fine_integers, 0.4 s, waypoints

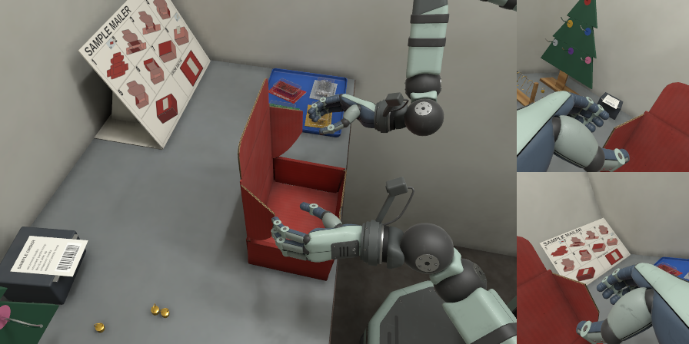R 513 -131 954, 82 45 -35, 49 -87 2, 44, tips 12 11 104, 18 68 105, 3 68 105, -10 68 102. L 529 138 976, 73 -63 -27, -66 -75 -2, 44, tips 12 -11 105, 17 -68 105, 4 -68 105, -10 -68 102. Base. Camera 508 538 1504, 13 -67 -73, -98 -21 2
51343,-13074,95408,-23011,-6193,-15996,4438,1250,1096,10429,1758,6794,10493,339,6795,10527,-1045,6811,10189,52882,13810,97607,20731,-7918,15831,4423,1226,-1108,10453,1739,-6809,10521,350,-6773,10532,-1023,-6849,10172,0,0,0

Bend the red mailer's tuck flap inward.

50411,-12739,95076,-23801,-8958,-12229,4466,1258,1148,10450,1698,6797,10510,410,6808,10569,-1042,6830,10191,52773,14968,101124,18065,-12261,12230,4464,1237,-1088,10453,1742,-6739,10467,304,-6835,10530,-1019,-6859,10174,-10,1,-2
